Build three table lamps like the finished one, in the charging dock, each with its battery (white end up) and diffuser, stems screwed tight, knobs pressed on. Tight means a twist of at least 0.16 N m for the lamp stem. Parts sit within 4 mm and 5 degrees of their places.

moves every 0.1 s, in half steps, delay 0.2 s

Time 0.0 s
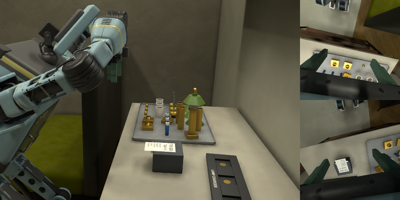C516 R471559539500600500504500600110e454539472 L457575620500600500504500600110e410519681

hold
R500496500 L500496500
R498484499e497484501 L500484500e490478493
R497470501e496470500 L498470499e485458491
R497456501501500498500e493458501 L498458499501500498500e483446490
R500450500e491454505 L498450499e483446490
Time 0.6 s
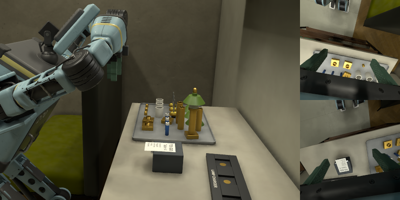C516 R471555539500600500504500600110e453536473 L456571620500600500504500600110e408515680

R500448500e491454505 L500448500e485450491
R498458499e494458504 L500458500e489454495
R497462501e493460501 L500462500e491454496
R500460500e492458503 L500460500498500499500e489454495
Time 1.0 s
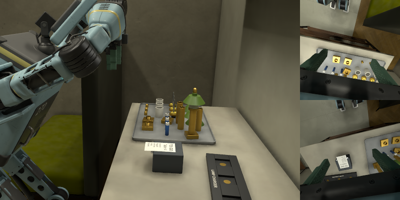C516 R471545539501600500504500600110e451527473 L456561620501600500504500600110e406504678

R500458500499500497500e492458503 L500458500e489454495
R500462500e493462501 L499462502e492454494
R500458500e492460503 L499460502e492452494
R500458500e490458502 L500458500501500498500e493450492
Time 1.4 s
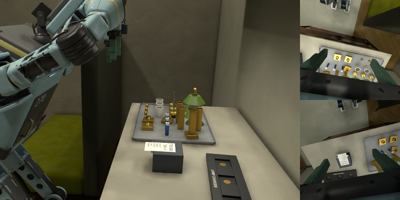C516 R471536539502600500504500600110e450518474 L456552620501600499504501600110e403494677

R500460500e490458502 L498460499e493448492
R500460500e489460504 L500460500e493446490
R500462500e488460503 L502462501e496446489
R503476499501500503500e487464500 L503474499501500503500e501448489
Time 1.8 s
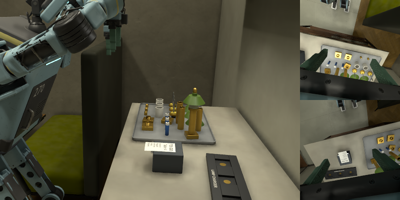C516 R470526539502600500504500600110e448508475 L456543620502600500504500600110e401483675

R507492499 L503490499
R507504499501500503500 L504502500499500502500
L502504501499500502500
hold
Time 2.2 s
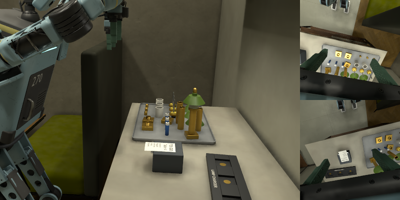C516 R472525538500600500504500600110e446505475 L457541620500600500504500600110e403476674

hold
L498498499
B503499504
B515497517
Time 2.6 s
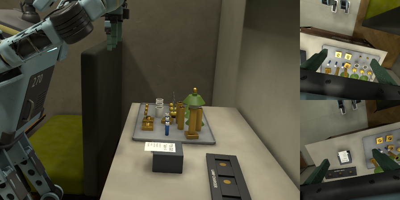C516 R471524539500600500504500600110e446504475 L456540620500600500504500600110e402476674

B530495535
B542494548
B544493550
B535494540
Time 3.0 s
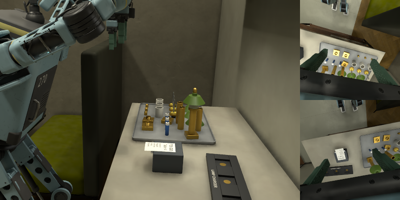C516 R483524546500600501495499600110e464504480 L461540625500600500495500600110e403476675

B518497521
hold
B498500500
B499500501
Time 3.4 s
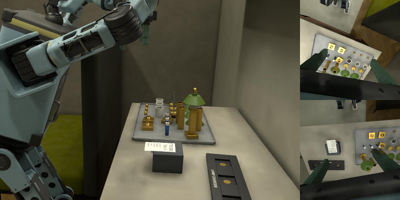C516 R495524553499600500488500599110e480504486 L467540631499600500488500599110e404476675

B502500503
B505499504
B506499506
B506499507
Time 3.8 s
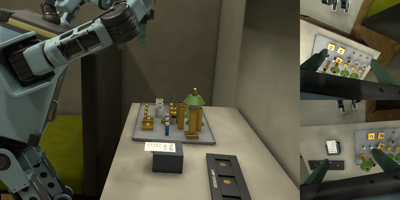C516 R495524554500600500487500599110e481504487 L467540631500600500487500599110e404476675

B506499507
B507498508
B508498509
B509498510
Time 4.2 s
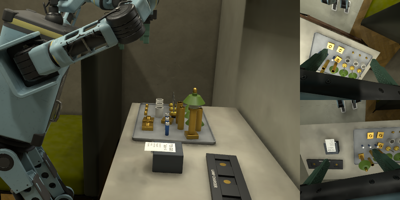C516 R498524556500600500485500599110e485504488 L467540633500600500485500599110e404476675

B509498510
B509498511
B510499512
B510499512
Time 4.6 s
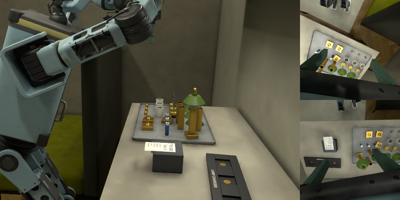C516 R502524559500600500482500598110e491504491 L469540635500600500482500598110e404476676

B510498512
B510498512
B511498512
B511498512
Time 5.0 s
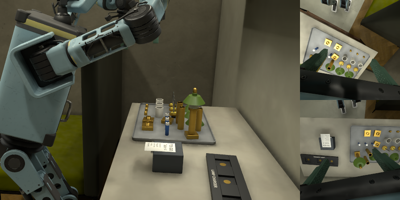C516 R506524563500600500478500598110e498504495 L471540638500600500478500598110e404476676

B511498513
B510498512
B510498512
B510498511
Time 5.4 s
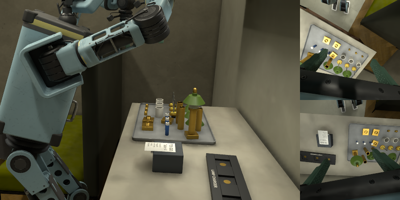C516 R511524568500600500474500597110e505504499 L472540641500600500474500597110e404476676

B510498511
B509498511
B508498510
B508498509
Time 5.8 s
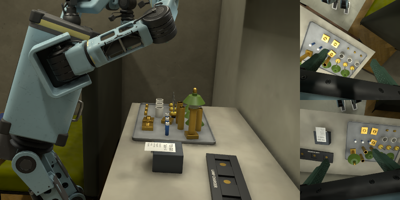C516 R515524571500600500471500596110e511504503 L474540643500600500471500596110e405476677

B507499509
B507499508
B506499507
B505499506
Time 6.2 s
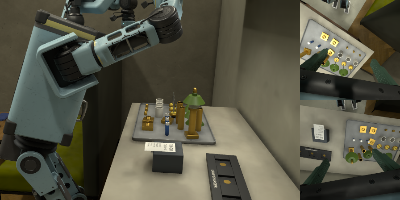C516 R517524575500600500469500595110e516504506 L475540645500600500469500595110e405476677

B504499505
B503499503
B502500502
B501500502
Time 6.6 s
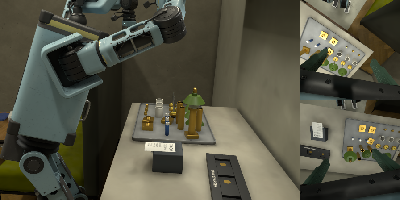C516 R519524576500600500467500594110e519504508 L475540646500600500467500595110e405476677

hold
hold
hold
hold
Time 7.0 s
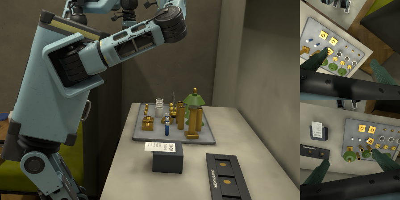C516 R519524577500600500467500594110e519504508 L475540647500600500467500594110e405476677

hold
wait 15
B500500502
B500501511
B500502526
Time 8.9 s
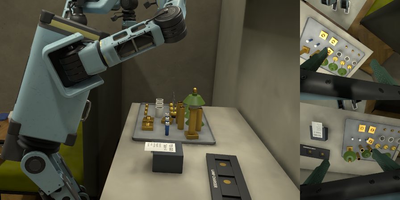C516 R519524577500600500467500594110e519504508 L475540647500600500467500594110e404476677

B501503543
B501504556
B501505565
B501505567
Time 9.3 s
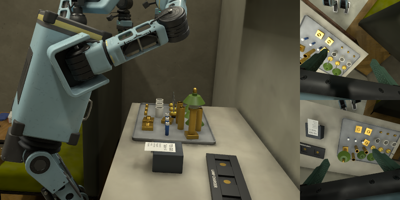C516 R516524590500600500456499590110e524504522 L464540654500600500456500590110e391476676

B501504564
B500504555
B500503542
B500502526
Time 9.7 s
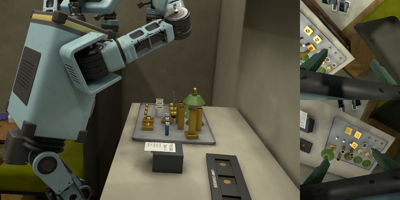C516 R508524611500600500440500580110e529504546 L445540665500600500440500580110e368476672

hold
hold
hold
hold
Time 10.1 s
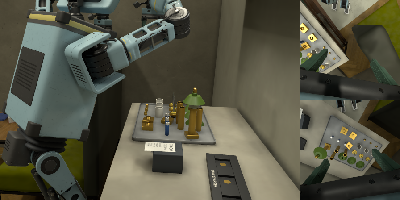C516 R505524616500600500436500577110e529504552 L440540666500600500436500577110e363476670

hold
R499512497500502500500e503496488
R501526494500506500496e506490478
R502542492500510500500e506488468 Le500498500
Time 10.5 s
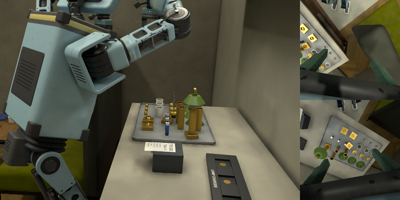C516 R505525616500600500437500577110e529504551 L440540666500600500436500577110e363476670

R501556489500512500496e506488468
R500570487500516500500e507488461
R499576484500520500496
R496586480500522500500e519522474
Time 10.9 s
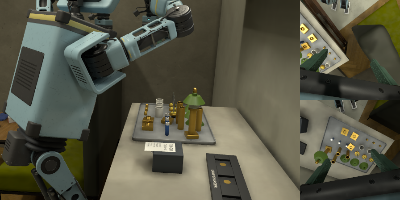C516 R505537614500600500444500583102e531501544 L440540666500600500436500577110e363476671

R497594479500522500496
R499598478500522500500
R501596478499522502496e520538481
R499594479500522500500
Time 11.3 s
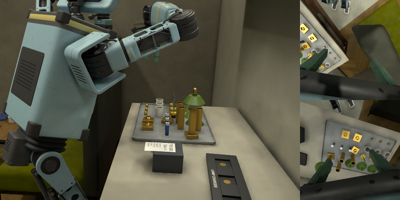C516 R505557609500600500459500591094e535508539 L440540666500600500436500577110e363476670

R495596478500522500496
R497594479502522501500
R500592480502522501496e512538488
R500592485500522500500
